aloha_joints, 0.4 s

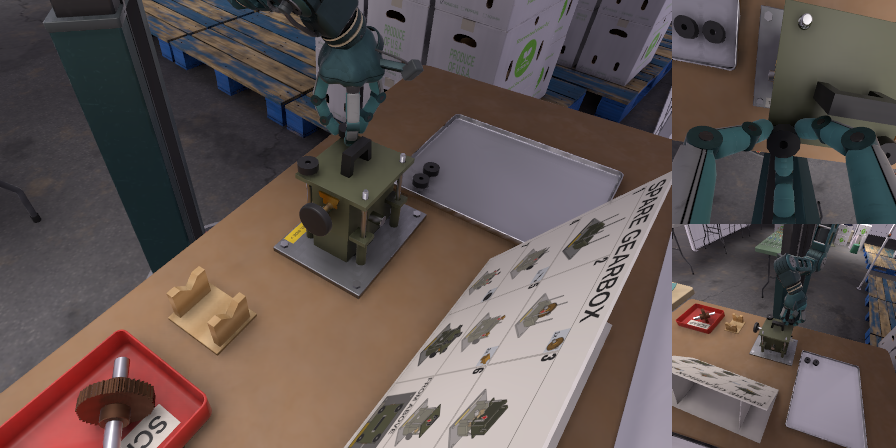R joints 69 7 99 41 -104 99, 263 -288 164, 0 0 -100, -92 -39 0, 26, tips 0 -21 151, 18 10 151, -19 11 152. Torso joints 817. Base. Camera 120 -893 571, 14 69 -70, 98 -19 1
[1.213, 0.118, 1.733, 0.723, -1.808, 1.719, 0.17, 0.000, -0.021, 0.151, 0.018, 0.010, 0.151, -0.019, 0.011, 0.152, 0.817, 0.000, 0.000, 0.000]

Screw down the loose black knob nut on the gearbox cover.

[1.216, 0.102, 1.754, 0.716, -1.770, 1.773, 0.06, 0.000, -0.004, 0.144, -0.003, -0.002, 0.139, 0.004, -0.002, 0.138, 0.817, 0.000, 0.000, 0.000]
